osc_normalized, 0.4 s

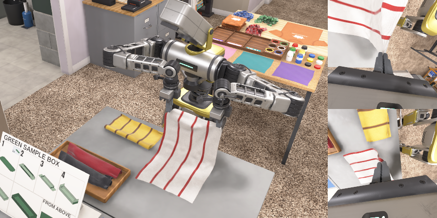R 286 31 1046, -1 -1 -100, -99 -10 1, 2. L 262 271 1064, -22 -1 -98, -97 -10 22, 2. Base. Camera 1328 688 1952, -67 -44 -59, -58 81 5

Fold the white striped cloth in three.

[-0.171, -0.016, -0.192, -0.013, 0.212, -0.001, 0.93, -0.170, -0.018, -0.198, -0.015, 0.237, 0.013, 0.91, 0.000, 0.000, 0.000]
